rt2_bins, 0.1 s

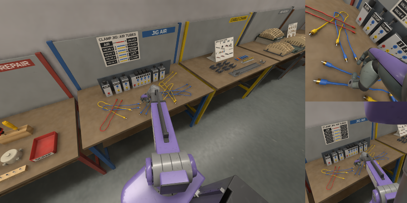R 588 -287 58, -11 5 -99, 98 16 -10, 12, tips 17 26 104, 17 70 106, 6 36 87, -8 31 78, -18 32 70. Base. Camera 11 117 838, 52 -45 -73, -66 -75 0

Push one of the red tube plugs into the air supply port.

0 129 128 127 128 128 128 223 128 128 128 128 128 128 128 128 128 128 128 128 128 128 128 143 130 128
